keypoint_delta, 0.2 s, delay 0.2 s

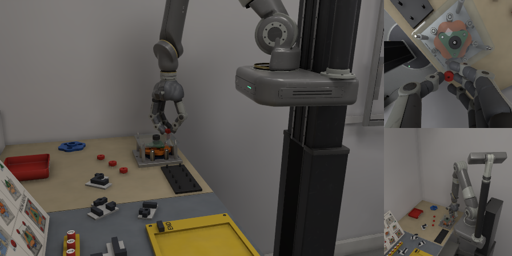R -80 371 1294, 0 100 0, -93 0 38, 19, tips 0 -20 175, 30 11 176, 0 22 179, -30 10 176. Base. Camera 467, 0 28 96, 100 -2 0

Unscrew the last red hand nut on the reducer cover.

R499500502485500527517500473t500510496i500500500m500488497r500500500 B500500500
